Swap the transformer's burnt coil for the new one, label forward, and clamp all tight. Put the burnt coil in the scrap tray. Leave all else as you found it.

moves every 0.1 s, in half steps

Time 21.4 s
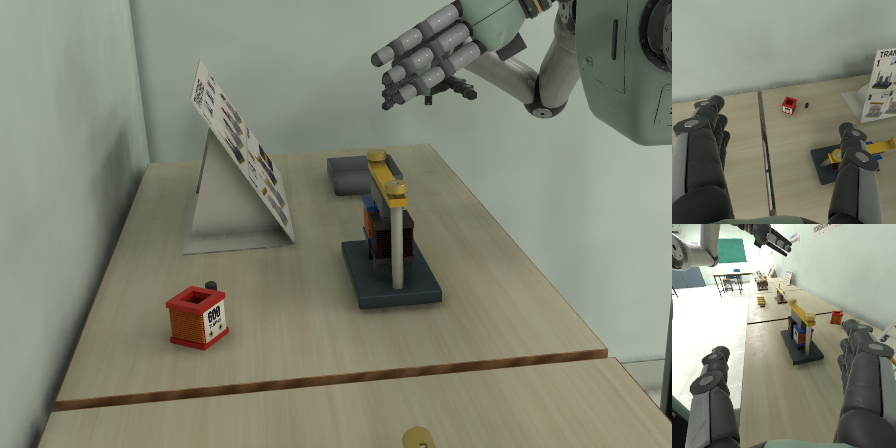C520 R534577613488512401401496511126t500425645i523574647m500574647r477574647e609599705 L516544483414550506511508599126t500576645i523426647m500426647r477426647e620544434

R503498500 L503498500
hold
R501498499
R502496496499498501500
R503492492500496503500
R503490489498496504500
R504488486498494504500
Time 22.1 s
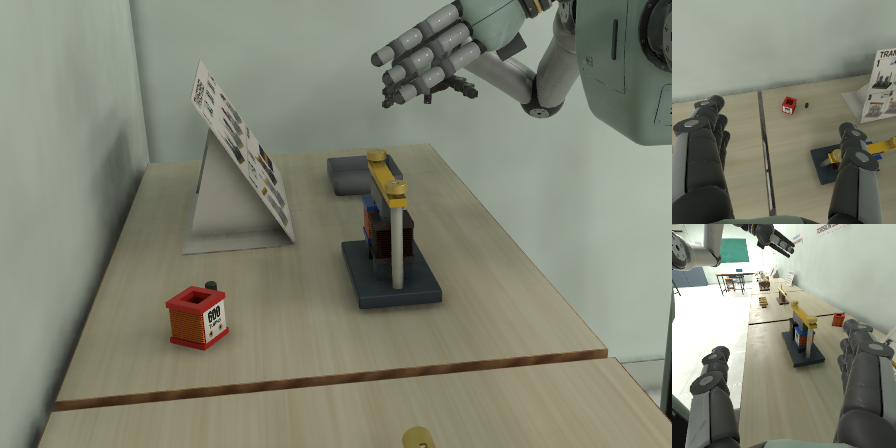C520 R535575611490512401401495509126t500425645i523574647m500574647r477574647e607599704 L516544483414550506511507599126t500576645i523426647m500426647r477426647e620544434

R505486482498492504500
R504484478497492505500e471508488
R506482473497492505500
R507478472497490505500
R509478471497488508500
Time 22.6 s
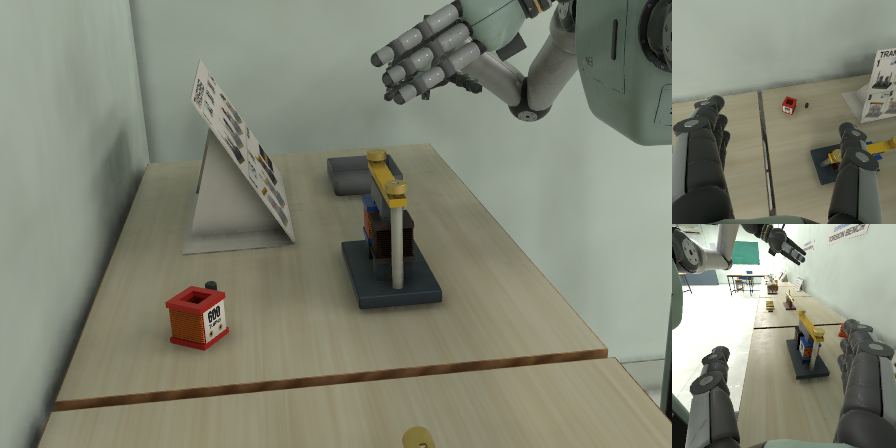C520 R536571604498509400400490501126t500425645i523574647m500574647r477574647e599600702 L516544483414550506511507599126t500576645i523426647m500426647r477426647e620544434

R512476468497486508500
R513474464498484510500
R515472463498484510500
R518472460499484511500
R521472460499482511500
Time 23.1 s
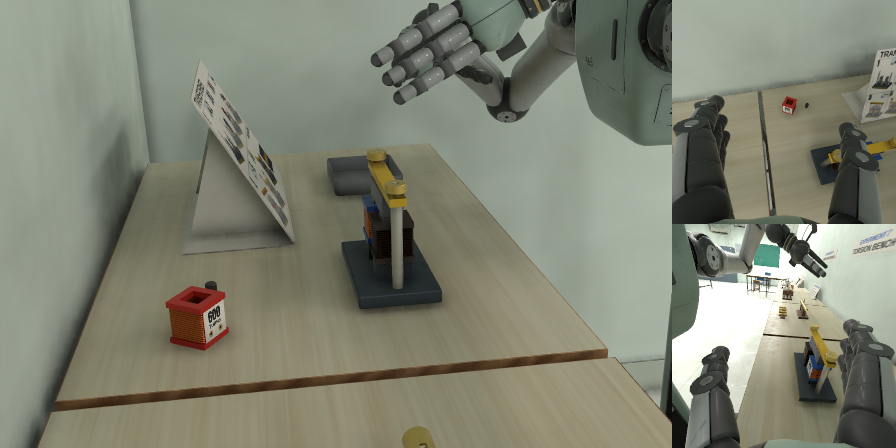C520 R539564594511508401403481487126t500425645i523574647m500574647r477574647e586599699 L516544483414551505511507599126t500576645i523426647m500426647r477426647e620544434

R525472459501480513500
R526474460502480514500e440478484
R529474458502480514500e440470487
R531476459504480513500e437468484
R535478461506478513500e435464481
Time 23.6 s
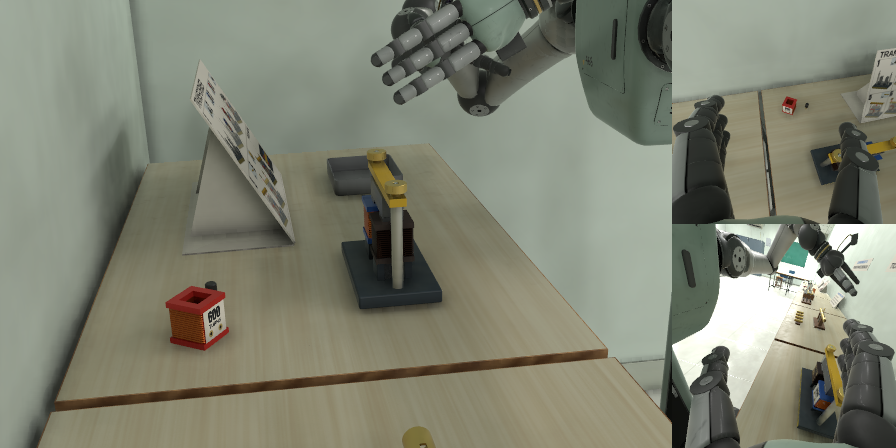C520 R545558583527511404409471471126t500425645i523574647m500574647r477574647e570593694 L516544483414550505511507599126t500576645i523426647m500426647r477426647e620544434

R536482462509478516500e435458481
R537486464510478518500e437452481
R539490468510478518500e440450478
R540492470512478516500e443442481
R540498473513480518500e446434481
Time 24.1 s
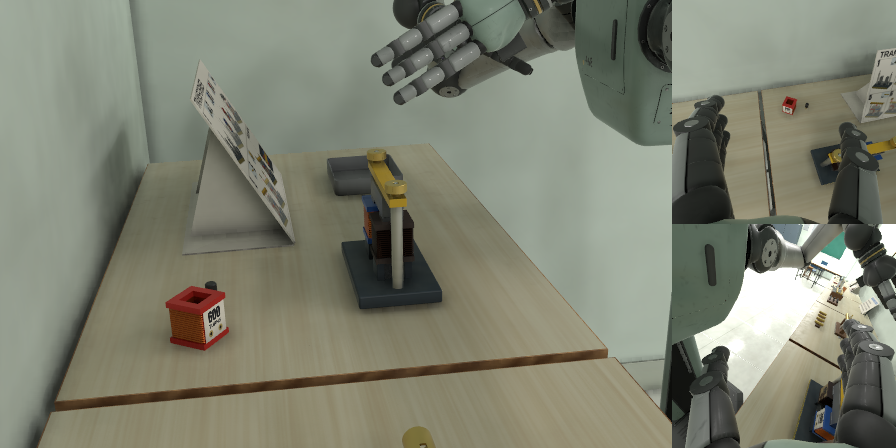C520 R555555573544525414422462450126t500425645i523574647m500574647r477574647e553580688 L516544483414550505511507599126t500576645i523426647m500426647r477426647e620544434

R537502478516482518500e450432480
R535506482517482519500e452424479 L503498503
R532512485520482520500e456422478
R528516489520484520500e463420479
R523518496522486518500e471418483
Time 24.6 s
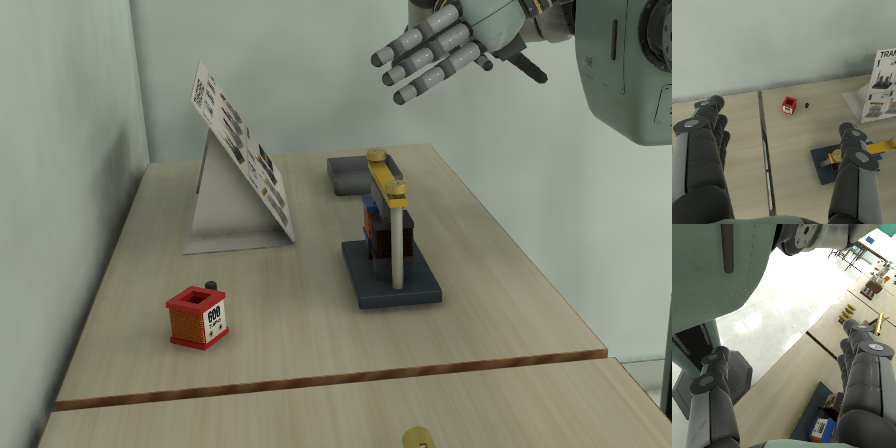C520 R564557567551547428440460431126t500425645i523574647m500574647r477574647e541560683 L516544483414550505511507599126t500576645i523426647m500426647r477426647e620544434

R518520500523486520500e476410482
R514522504523488520500e484410482
R508524509524490521500e485410484
R502524511524494521500e492414483
R496524517524496518500e501414483
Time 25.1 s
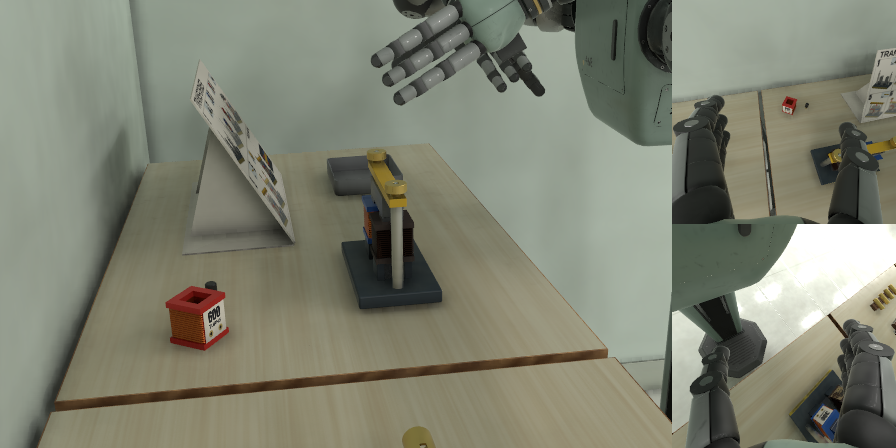C520 R568564568548570447455467417126t500425645i523574647m500574647r477574647e536536678 L516544483414551506511507599126t500576645i523426647m500426647r477426647e620544434

R492522521524496518500e505414485
R487520525524498518500e511414485
R483518526524500518500e515416487
R480516529522502518500e521422484
R477512531522502518500e523426487
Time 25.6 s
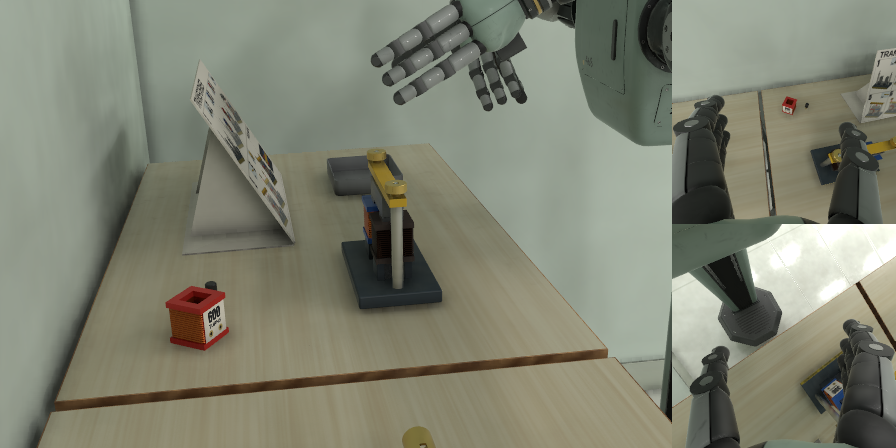C520 R563571574534588467461481410126t500425645i523574647m500574647r477574647e540514675 L516544482414550506511507599126t500576645i523426647m500426647r477426647e620544434

R475508533522504518500e525430489
R474506534520504517500e529432487
R473504535519506515500e530438489
R474500537517506517500e532442490
R475496535516506515500e532446490
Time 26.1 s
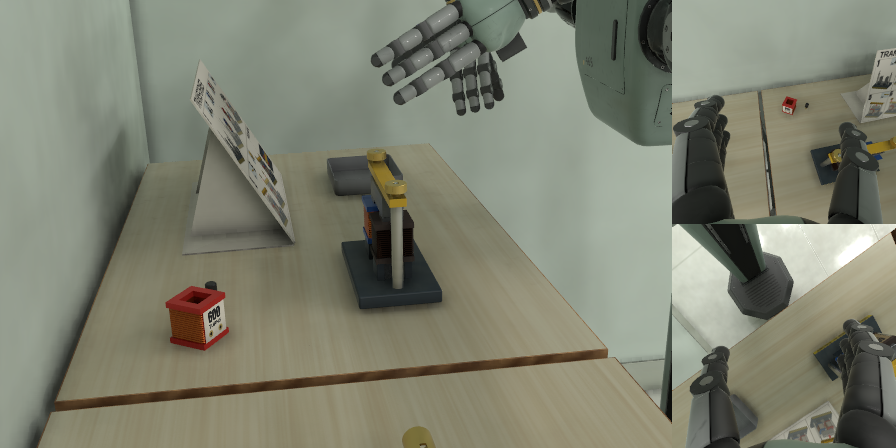C520 R555573584519597483459492409126t500425645i523574647m500574647r477574647e548497672 L516544482414550506511507599126t500576645i523426647m500426647r477426647e620544434

R477494534515508514500e532452490
R475494533513508512500e532458490
R477492531512506511500e530462492
R480492529512506511500e526466493
R484492527509508510500e526470493
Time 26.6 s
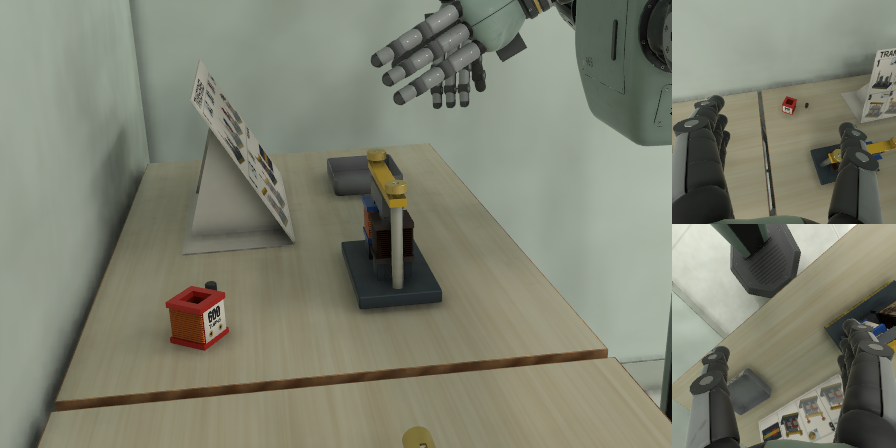C520 R548571592507600494454498411126t500425645i523574647m500574647r477574647e556486671 L516544483414550506511507599126t500576645i523426647m500426647r477426647e620544434

R486492526508506509500e526474496
R487490522507504507500e520478495
R491492516505504506500e516482494
R494494514504504504500e512486495
R497494511503502503500e509492498
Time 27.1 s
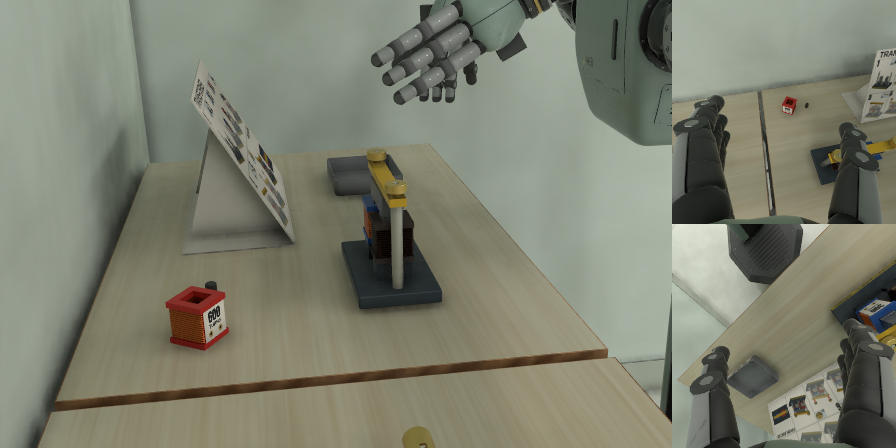C520 R544569597501600499449500414126t500425645i523574647m500574647r477574647e561480670 L516544483414550506511507599126t500576645i523426647m500426647r477426647e620544434

R498496507501502501500e506496497
R500498506
hold
hold
hold
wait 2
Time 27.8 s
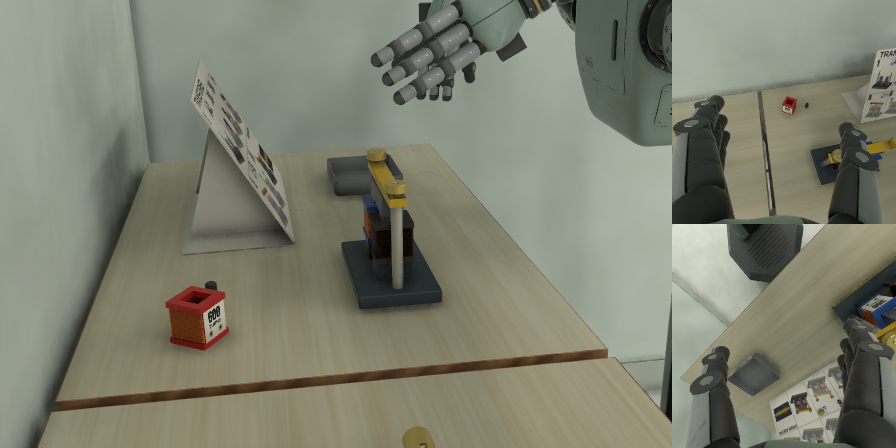C520 R543569598500600500449500414126t500425645i523574647m500574647r477574647e562480670 L516544483414550506511507599126t500576645i523426647m500426647r477426647e620544434

R505498503
hold
hold
hold
B501499502
B508495512
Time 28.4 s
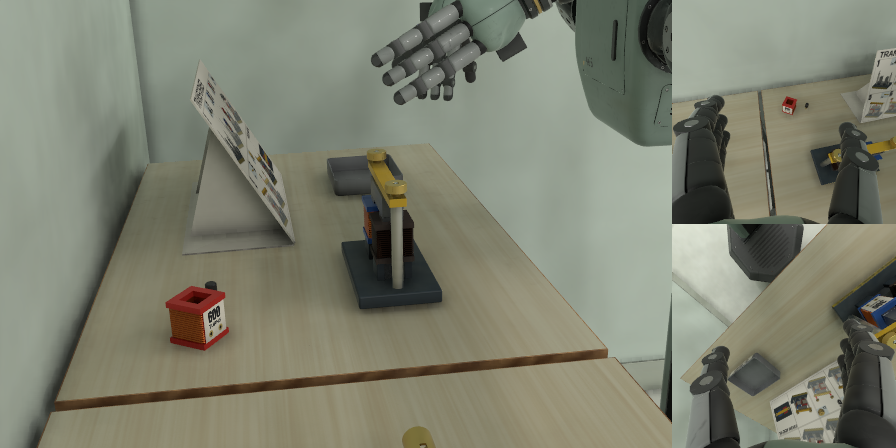C520 R544569598500600500449500414126t500425645i523574647m500574647r477574647e562480670 L516544482414550505511507599126t500576645i523426647m500426647r477426647e620544434

B519488528
R496502504500500500500 B531481545
B540477557
R494502505 B545474564
B545474564
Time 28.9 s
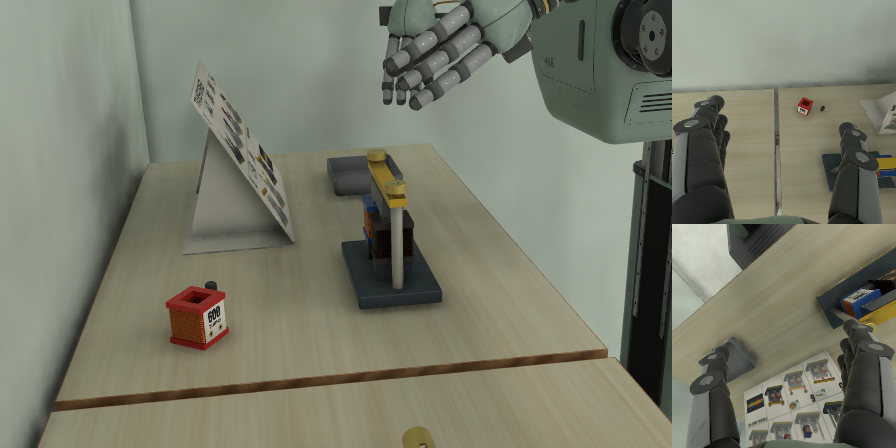C520 R527569592500600500462500408126t500425645i523574647m500574647r477574647e531480665 L516544474414550493496508600126t500576645i523426647m500426647r477426647e628544442

B542476561
B534481550
R508496500 B523486536
B512493519
hold
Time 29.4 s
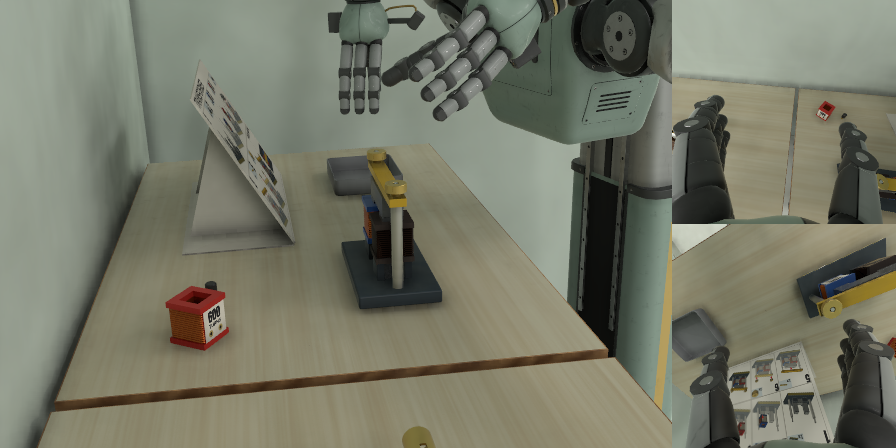C520 R507569581501600500480500402126t500425645i523574647m500574647r477574647e502479655 L518544462417551477478507597126t500576645i523426647m500426647r477426647e634545451

hold
hold
hold
hold
hold
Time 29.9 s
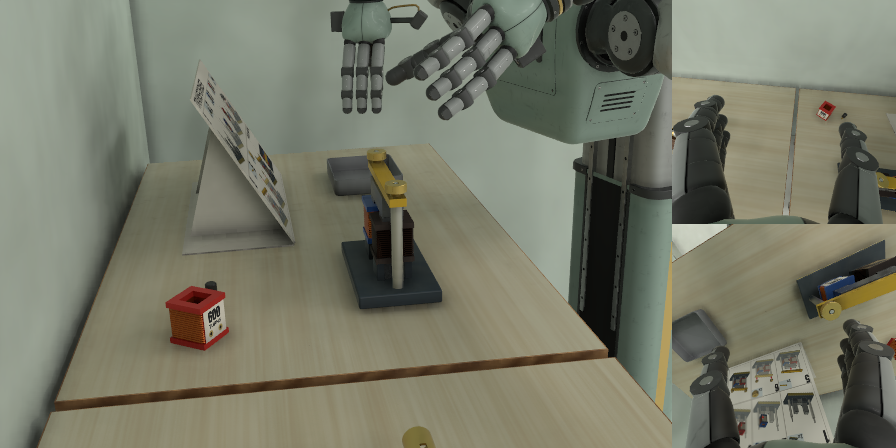C520 R508569580500600500480500402126t500425645i523574647m500574647r477574647e502480655 L519544462417551477478507597126t500576645i523426647m500426647r477426647e634544450

hold
hold
hold
hold
L498500504
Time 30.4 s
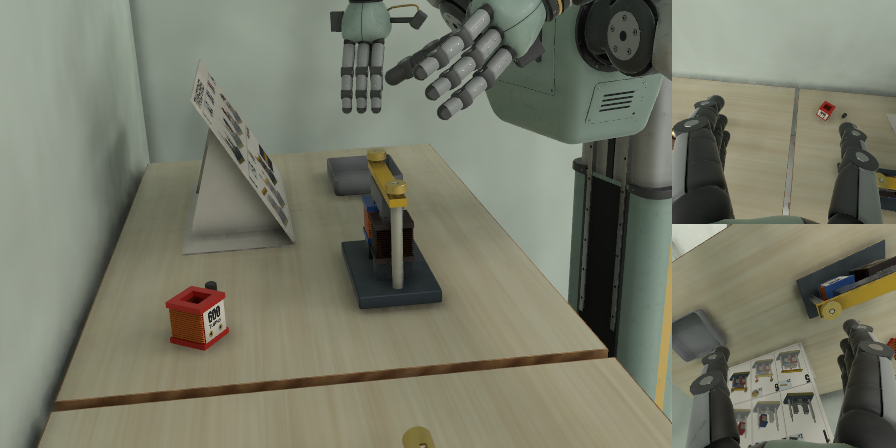C520 R508569580500600500480500402126t500425645i523574647m500574647r477574647e502479655 L519544462417550477478507597126t500576645i523426647m500426647r477426647e634544450

R500500503 L500502506501502499500
L501504507504502499500
L502504509504502499500
L499504511504502499500
L498506513504504499500e493510498
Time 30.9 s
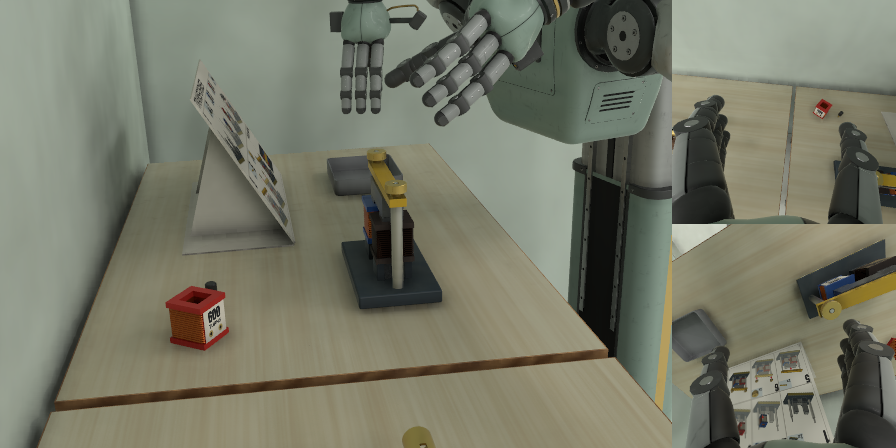C520 R508569580500600500480500402126t500425645i523574647m500574647r477574647e502480655 L519546463417552480479504598126t500576645i523426647m500426647r477426647e634545450

L498508515507506499500e490516498
L498508518507506499500e489520497
L496510520507506499500
L496508522509508498500
L496510525509510498500e487516498
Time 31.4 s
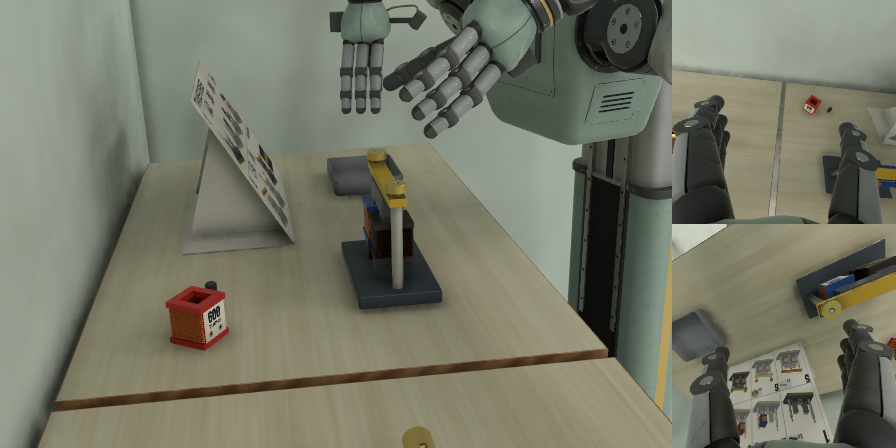C520 R508569580500600500480500402126t500425645i523574647m500574647r477574647e502480655 L517549468417554489485498599126t500576645i523426647m500426647r477426647e631548450

L493510528509510498500e483518496
L491510532511510498500e480518496
L489510536511512498500e480516496
L489510542510514496500e479516495
L489508545510516496500e472510496
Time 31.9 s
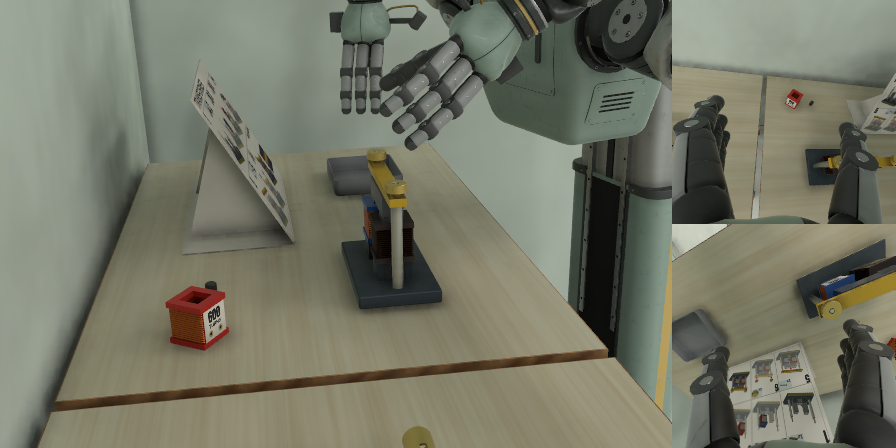C520 R508569580500600500480500402126t500425645i523574647m500574647r477574647e502480655 L514552477418557503496488599126t500576645i523426647m500426647r477426647e626553449

L489506548510518496500e469514495
L488506553509520495500e468514494
L488506556507520496500e466506495
L488504559507520496500e466504495
L491504562507522493500e458502495
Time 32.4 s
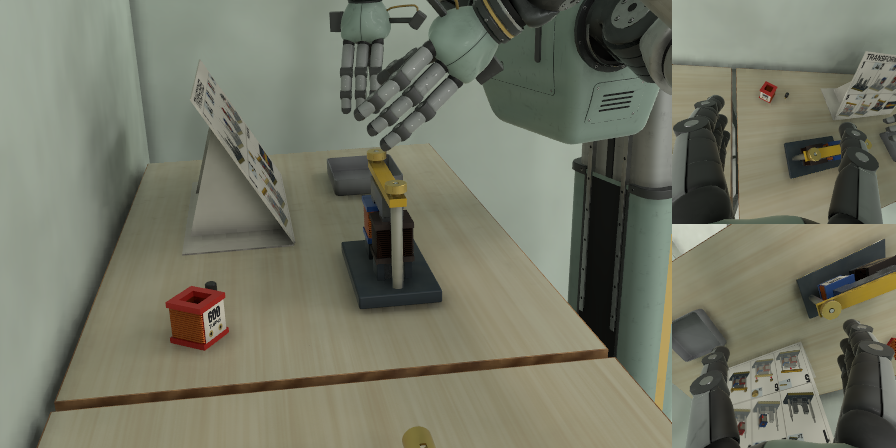C520 R508569580500600500480500402126t500425645i523574647m500574647r477574647e502479655 L511554491422559522512480597126t500576645i523426647m500426647r477426647e617555447

L494502565506524492500e452498494
L496500565503524492500e451494496
L498500566502524493500e449488497
L499500568500524492500e452482497
L502502565499526490500e451478499
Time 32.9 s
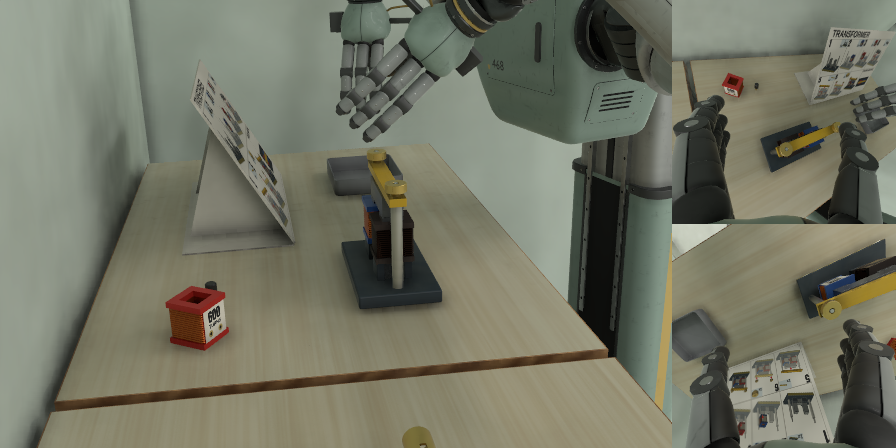C520 R508569580500600500480500402126t500425645i523574647m500574647r477574647e502479655 L509555508434564540531475592126t500576645i523426647m500426647r477426647e605552446

L505502563496526490500e455476500
L509502561495524491500e457470500
L512502559493522490500e457462500
L514504552491522487500e456456502
L516506548488522487500e460450503
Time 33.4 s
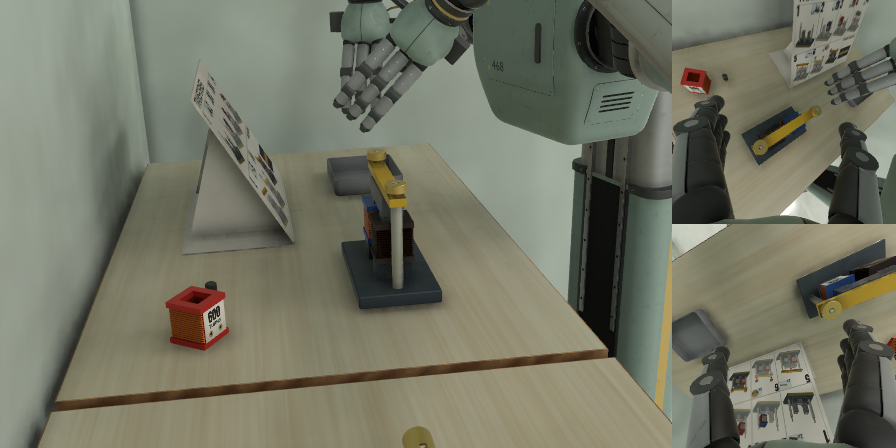C520 R508569580500600500480500402126t500425645i523574647m500574647r477574647e502480655 L512556524451572549548476584126t500576645i523426647m500426647r477426647e593543447

L516508542488520487500e463450509
L519508534487516485500e467450508
L521510527485514486500e474444513
L521510521482514486500e478440512
L522510515482512486500e482438516
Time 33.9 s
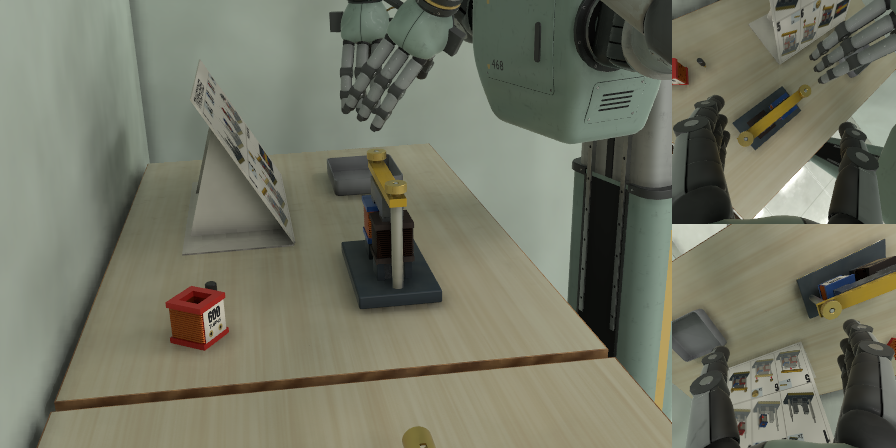C520 R508569580500600500480500402126t500425645i523574647m500574647r477574647e502479655 L516559531467582546557479579126t500576645i523426647m500426647r477426647e585528449

L522508510482508486500e486440518
L521508503482506486500e490440519
L520506498482504486500e493440519
L520506493482502486500e497440521
L519504488482500486500e502442523
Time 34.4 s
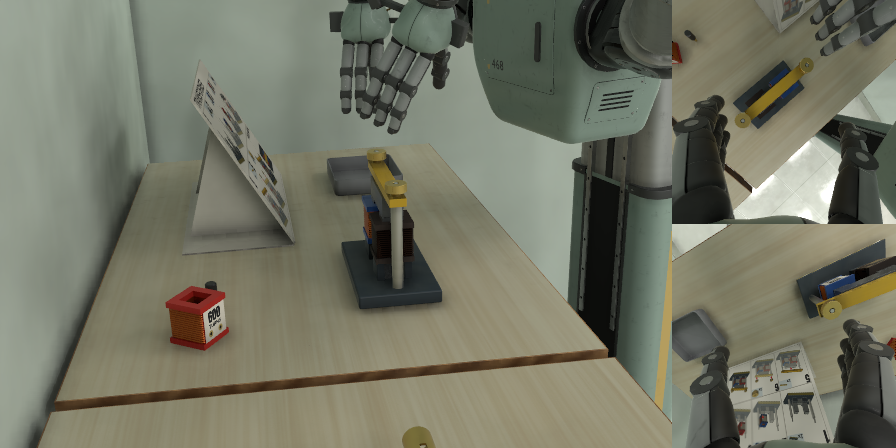C520 R508569580500600500480500402126t500425645i523574647m500574647r477574647e502479655 L522562531482593532560485579126t500576645i523426647m500426647r477426647e584511454

L518502484484498488500e506446524
L518500481482496489500e509446525
L518498478484496491500e510450523
L518496478485494489500e511452525
L517494477486494491500e514456525
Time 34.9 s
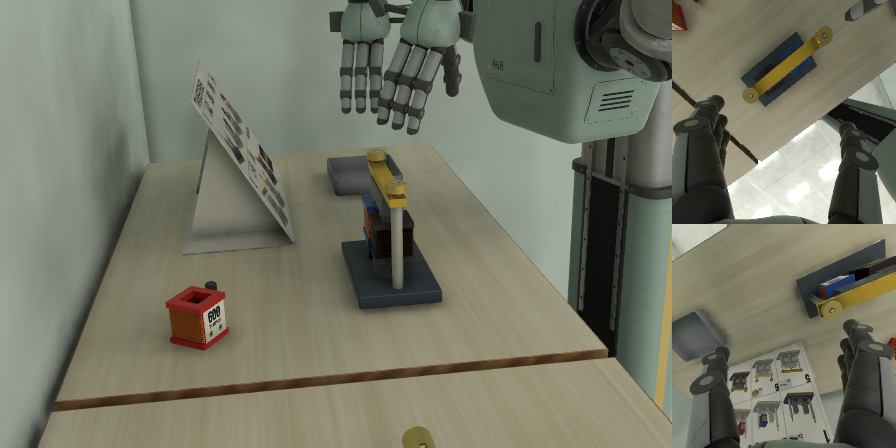C520 R508569580500600500480500402126t500425645i523574647m500574647r477574647e502479655 L527563525491598517555490583126t500576645i523426647m500426647r477426647e587498460

L515494478488494492500e516460524
L514492477488492492500e517462522
L515492478489492494500e514466522
L514492480490492495500e514470519
L514492482492492497500e513474518
